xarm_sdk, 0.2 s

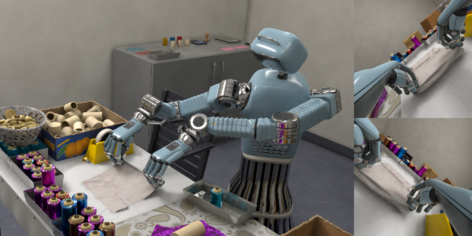R 325 -585 44, 1 -1 -100, 78 -62 2, 0, tips 16 83 123, 27 90 127, 7 92 127, -11 91 123, -28 93 106. L 449 -431 44, 1 -1 -100, -66 76 -1, 0, tips 15 -80 124, 25 -89 127, 6 -91 127, -11 -91 123, -28 -93 106. Camera 1792 -282 807, -93 -6 -36, -9 99 6
right.set_servo_cartesian([325.0, -584.6, 43.9, 179.0, 0.0, 51.7])
right.set_gripper_position(0)
right.move_thumb(15.9, 82.9, 122.9)
right.move_index(27.2, 89.9, 127.1)
right.move_middle(6.5, 91.6, 127.4)
right.move_ring(-11.0, 90.5, 122.6)
right.move_little(-27.8, 92.8, 106.0)
left.set_servo_cartesian([448.7, -430.5, 43.7, -179.3, 0.0, -139.1])
left.set_gripper_position(0)
left.move_thumb(15.4, -79.5, 123.5)
left.move_index(25.4, -88.9, 127.1)
left.move_middle(5.8, -90.5, 127.4)
left.move_ring(-10.9, -90.6, 122.6)
left.move_little(-27.7, -93.2, 105.9)

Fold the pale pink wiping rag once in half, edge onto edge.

right.set_servo_cartesian([325.0, -584.8, 51.7, 179.1, 0.0, 51.7])
right.move_thumb(18.9, 104.6, 113.9)
right.move_index(20.8, 76.5, 121.3)
right.move_middle(6.1, 81.7, 123.7)
right.move_ring(-11.0, 90.8, 122.6)
right.move_little(-27.7, 93.5, 106.0)
left.set_servo_cartesian([449.4, -429.8, 52.0, -179.4, -0.1, -139.1])
left.move_thumb(17.9, -97.2, 117.2)
left.move_index(20.7, -76.8, 122.2)
left.move_middle(5.5, -82.4, 124.5)
left.move_ring(-10.9, -90.8, 122.6)
left.move_little(-27.7, -93.9, 105.9)
